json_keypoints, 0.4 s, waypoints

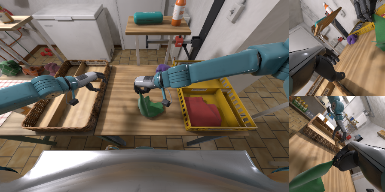R 405 20 184, 15 18 -97, 37 90 22, 0, tips 14 46 122, 21 55 125, 4 49 123. L 468 241 160, 29 -20 -94, -77 54 -35, 41, tips 15 -19 124, 21 -75 125, 4 -75 125. Base. Head 0 57. Camera 127 0 582, 54 0 -84, 0 -100 0
{"right": {"points": [387.3, -1.1, 300.7, 401.7, 11.1, 181.7, 409.2, 29.1, 186.2], "thumb": [14.4, 45.6, 121.7], "index": [20.8, 55.0, 124.8], "middle": [3.9, 49.0, 122.5]}, "left": {"points": [433.4, 264.9, 272.5, 444.9, 256.8, 149.5, 491.3, 224.2, 170.9], "thumb": [14.7, -19.1, 124.0], "index": [21.2, -74.6, 125.0], "middle": [3.7, -74.6, 125.3]}, "base": [0.0, 0.0, 0.000], "head": [0.001, 1.000]}

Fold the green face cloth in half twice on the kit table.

{"right": {"points": [353.2, 32.8, 240.6, 370.8, 45.5, 122.1, 377.4, 63.8, 126.7], "thumb": [17.8, 63.5, 113.1], "index": [19.8, 39.3, 117.8], "middle": [4.3, 45.7, 120.7]}, "left": {"points": [439.1, 267.4, 275.8, 449.8, 259.9, 152.7, 496.3, 227.3, 173.6], "thumb": [14.8, -19.0, 124.1], "index": [21.2, -73.8, 125.0], "middle": [3.7, -74.7, 125.2]}, "base": [0.0, -0.1, 0.000]}
